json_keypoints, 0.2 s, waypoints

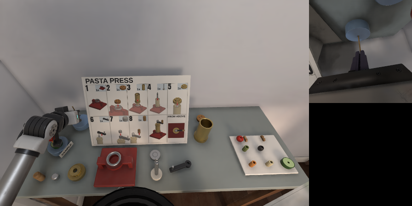R 765 158 915, 74 -19 -64, 21 98 -5, 2. Base. Camera 245 -28 1436, 64 -24 -73, -35 -94 0
{"arm": {"points": [675.6, 181.1, 992.3, 762.7, 147.6, 916.0, 767.3, 169.2, 915.0]}, "base": [0.0, 0.0, 0.000]}

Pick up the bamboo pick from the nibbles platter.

{"arm": {"points": [674.7, 181.4, 987.3, 762.0, 149.0, 910.9, 766.2, 168.5, 910.0]}, "base": [-0.3, -0.1, 0.000]}
